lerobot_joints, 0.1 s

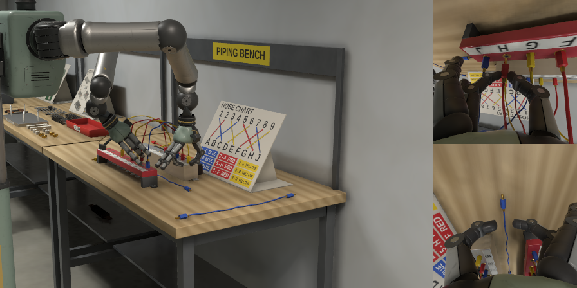R joints 97 41 -125 99 -60 2 -33, 507 -263 89, -3 0 -100, -100 1 3, 24, tips 0 -22 129, 23 102 129, 0 20 131, -23 101 131. L joints 90 -8 -126 116 -68 -56 110, 422 -69 107, 62 -23 -75, 31 95 -4, 6, tips 0 12 144, 23 -78 145, 0 -12 146, -23 -77 145. Torso joints 877. Base. Camera -490 -2064 608, 52 83 -21, 85 -53 0
{"right_j1.pos": 96.8, "right_j2.pos": 40.7, "right_j3.pos": -125.2, "right_j4.pos": 98.9, "right_j5.pos": -59.6, "right_j6.pos": 1.6, "right_j7.pos": -32.8, "right_grip.pos": 19, "right_thumb_x.pos": 0.0, "right_thumb_y.pos": -21.9, "right_thumb_z.pos": 129.0, "right_index_x.pos": 23.0, "right_index_y.pos": 102.4, "right_index_z.pos": 129.1, "right_middle_x.pos": 0.0, "right_middle_y.pos": 20.0, "right_middle_z.pos": 130.7, "right_ring_x.pos": -23.0, "right_ring_y.pos": 100.7, "right_ring_z.pos": 130.9, "left_j1.pos": 90.3, "left_j2.pos": -8.5, "left_j3.pos": -126.5, "left_j4.pos": 116.5, "left_j5.pos": -67.8, "left_j6.pos": -55.6, "left_j7.pos": 109.9, "left_grip.pos": 5, "left_thumb_x.pos": 0.0, "left_thumb_y.pos": 12.1, "left_thumb_z.pos": 143.9, "left_index_x.pos": 23.0, "left_index_y.pos": -77.7, "left_index_z.pos": 145.3, "left_middle_x.pos": 0.0, "left_middle_y.pos": -11.7, "left_middle_z.pos": 145.8, "left_ring_x.pos": -23.0, "left_ring_y.pos": -77.3, "left_ring_z.pos": 145.2, "t1.pos": 876.6, "forward.pos": 0.0, "left.pos": 0.0, "turn_left.pos": 0.0}

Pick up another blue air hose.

{"right_j1.pos": 96.8, "right_j2.pos": 40.4, "right_j3.pos": -125.1, "right_j4.pos": 98.7, "right_j5.pos": -59.7, "right_j6.pos": 1.8, "right_j7.pos": -32.7, "right_grip.pos": 19, "right_thumb_x.pos": 0.0, "right_thumb_y.pos": -21.1, "right_thumb_z.pos": 129.3, "right_index_x.pos": 23.0, "right_index_y.pos": 102.8, "right_index_z.pos": 128.6, "right_middle_x.pos": 0.0, "right_middle_y.pos": 20.5, "right_middle_z.pos": 130.9, "right_ring_x.pos": -23.0, "right_ring_y.pos": 103.3, "right_ring_z.pos": 128.4, "left_j1.pos": 90.4, "left_j2.pos": -8.2, "left_j3.pos": -126.6, "left_j4.pos": 116.7, "left_j5.pos": -67.6, "left_j6.pos": -55.7, "left_j7.pos": 109.7, "left_grip.pos": 0, "left_thumb_x.pos": 0.0, "left_thumb_y.pos": -12.4, "left_thumb_z.pos": 130.3, "left_index_x.pos": 23.0, "left_index_y.pos": -77.6, "left_index_z.pos": 145.3, "left_middle_x.pos": 0.0, "left_middle_y.pos": 25.3, "left_middle_z.pos": 121.9, "left_ring_x.pos": -23.0, "left_ring_y.pos": -78.1, "left_ring_z.pos": 145.2, "t1.pos": 876.6, "forward.pos": 0.0, "left.pos": 0.0, "turn_left.pos": 0.0}
